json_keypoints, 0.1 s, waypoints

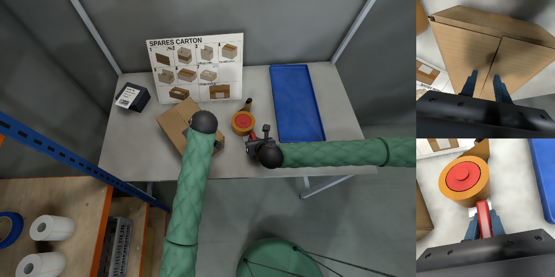R 666 -180 20, 63 -24 -74, -36 -93 0, 22. L 793 37 119, 43 2 -90, -5 100 0, 35. Base. Camera 414 157 845, 40 -19 -90, -52 -85 -6
{"right": {"points": [591.2, -151.0, 108.8, 673.8, -160.2, 19.8, 658.8, -199.3, 19.7]}, "left": {"points": [741.7, 33.7, 227.6, 791.5, 64.2, 119.1, 794.5, 8.9, 119.1]}, "base": [0.0, 0.0, 0.000]}

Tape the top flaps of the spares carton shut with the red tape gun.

{"right": {"points": [591.4, -151.1, 108.8, 670.4, -169.9, 19.9, 662.8, -189.8, 19.9]}, "left": {"points": [742.1, 33.3, 219.5, 791.2, 63.6, 110.7, 794.1, 8.2, 110.8]}, "base": [0.3, 0.0, 0.000]}
